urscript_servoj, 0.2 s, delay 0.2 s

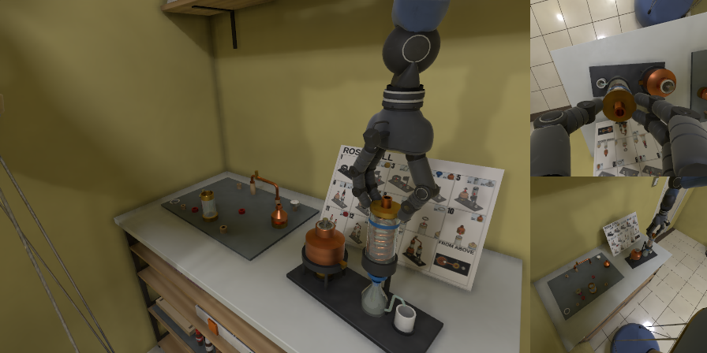R joints 95 78 -116 106 -69 -4 44, 592 -608 277, 1 2 -100, 28 96 2, 48, tips 0 -36 177, 15 35 178, -15 34 178. Torso joints 941. Base. Camera 102 -747 535, 68 62 -38, 65 -75 -5
servoj([1.6497, 1.3537, -2.0164, 1.8543, -1.1960, -0.0776, 0.7672])
rq_move(175)
set_thumb([0.000, -0.036, 0.177])
set_index([0.015, 0.035, 0.178])
set_middle([-0.015, 0.034, 0.178])
set_torso([0.941])
set_base([0.000, 0.000, 0.0000])

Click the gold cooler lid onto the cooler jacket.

servoj([1.6418, 1.3509, -2.0177, 1.8522, -1.1869, -0.0810, 0.7671])
rq_move(199)
set_thumb([0.000, -0.022, 0.173])
set_index([0.015, 0.023, 0.175])
set_middle([-0.015, 0.023, 0.175])
set_base([0.000, 0.000, 0.0001])
